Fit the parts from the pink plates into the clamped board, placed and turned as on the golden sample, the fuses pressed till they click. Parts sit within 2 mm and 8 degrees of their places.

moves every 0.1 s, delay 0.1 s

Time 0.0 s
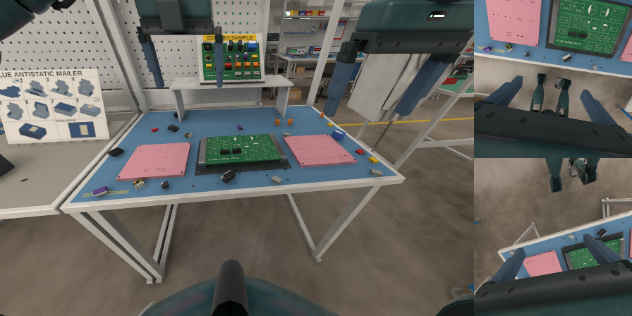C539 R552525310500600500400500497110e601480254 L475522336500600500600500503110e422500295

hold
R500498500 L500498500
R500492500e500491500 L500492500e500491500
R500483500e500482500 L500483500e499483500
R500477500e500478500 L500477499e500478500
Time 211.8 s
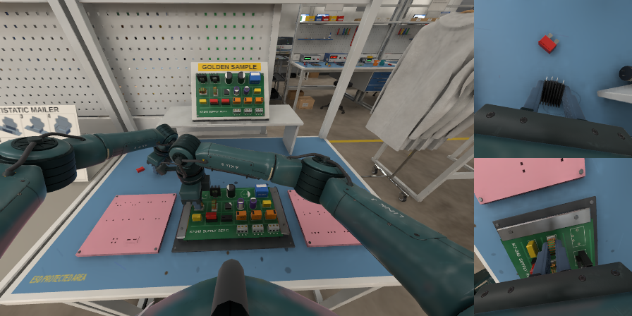C539 R467608324496600501495499600011e543561308 L413619377456588516533499595035e412546302

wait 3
R500500500500500500515
R500500500500500500507
hold
hold
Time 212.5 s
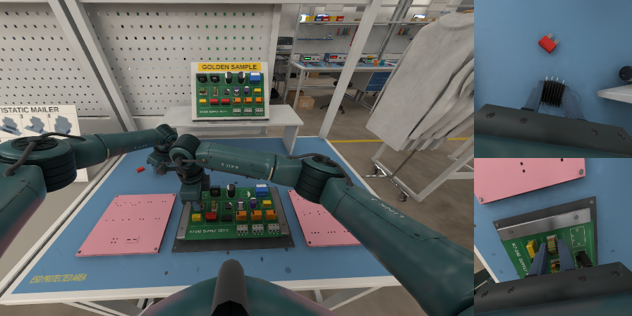C539 R467608324496600501495499600018e543561308 L413619377456588516533499595035e412546302

L501498500
L503495499
R500496500 L506488498
R500489500 L509479497
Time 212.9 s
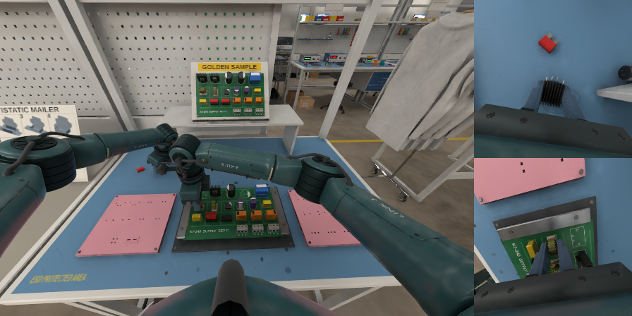C539 R467608324496600501495499600018e543561308 L413618377456588516533500595035e411545302

R503482500501497502528 L515474492499500497500
R508476500501491506500 L523475485496499493500
R516472501502484511500 L532478477492498488500
R523471501504475516500 L544482469489497482500
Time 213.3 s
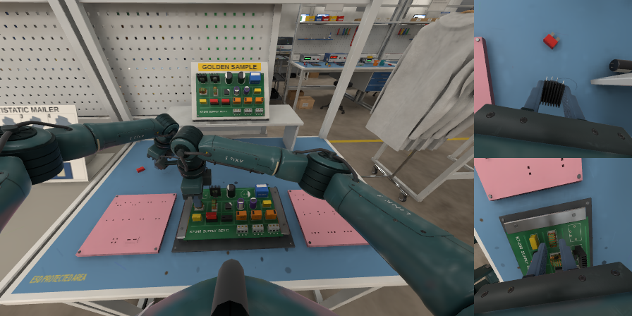C539 R468600324492600502489497599028e546559309 L420608373460591514532500595035e409539301

R527471501507469520500 L552485461487497478500
R529471500510467522500 L555486458485497476500
R530471501514467522500 L557487457484497475500
R530471501516468522500 L558486457484496474500
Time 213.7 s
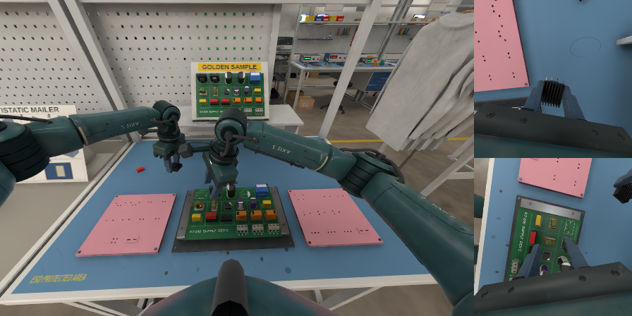C539 R480587324463593504452477585046e571560308 L441600358489599495530508595035e405537299

R527474501517472520500 L559485456484496474500
R521480501516478516500 L559484456484496474500e494513496
R512489500511485511500e520511485 L555484458485497475500e495513497
R504496500506492506500 L550484462486497477500
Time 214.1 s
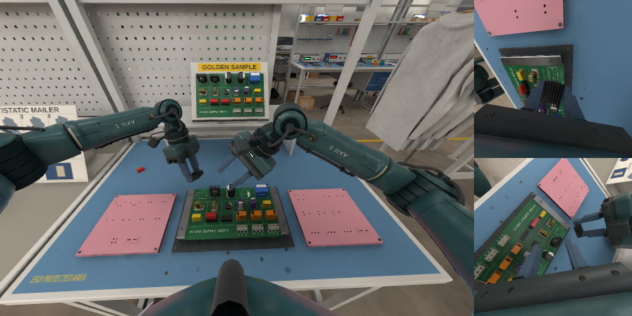C539 R492575325434575505435440547046e594566297 L469594337532590471530519594035e401544297

R501500500502497503500 L541487470488497481500
R500500500501499501500 L528491480492498487500
R500501500 L515496489495499492500
L506498496
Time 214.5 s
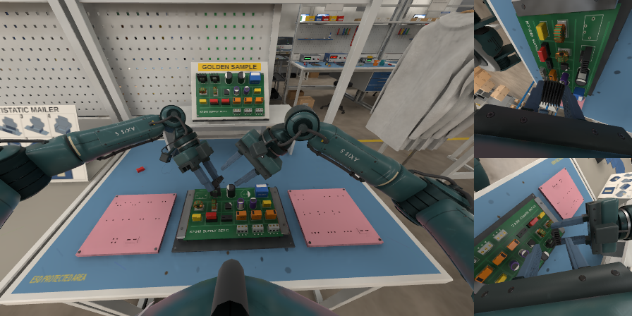C539 R493574325431572505435435541046e595566296 L485588325552575460532525591035e401548296

hold
hold
hold
R496503500500500500481
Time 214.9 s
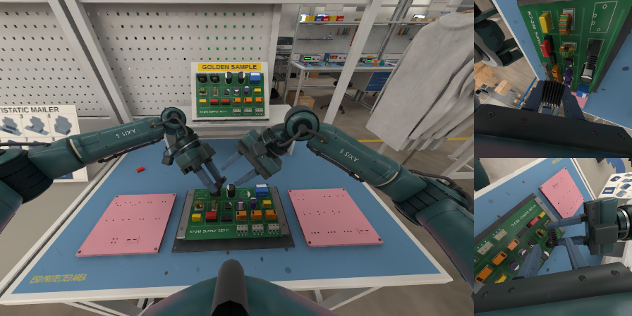C539 R493574325431572505435436541046e595566296 L485587325554574460533526591035e401548296

R491507501
R486513501500500499500
R484516501
R487513501
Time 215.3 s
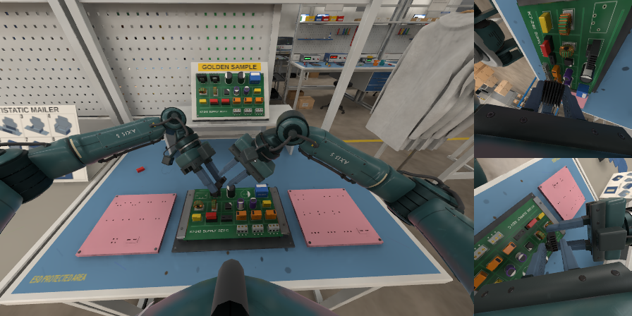C539 R488578325432573504435436541027e592568297 L485588325554574460533526591035e401548296

R492509501
R497504500
hold
hold
